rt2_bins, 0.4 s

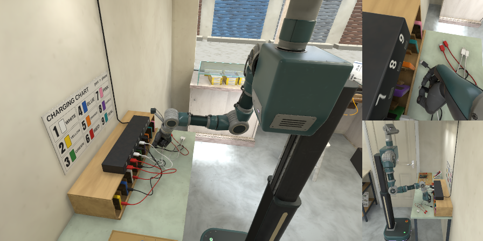R 505 -197 42, 50 43 -75, -13 -82 -56, 2, tips 17 35 107, 19 58 109, 6 45 63, -10 43 57, -22 42 51. Base. Camera 286 590 731, 8 -84 -54, -99 -12 3

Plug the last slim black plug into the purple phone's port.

0 128 125 118 54 124 134 255 128 128 127 128 128 128 128 128 128 128 128 127 128 128 128 128 128 128
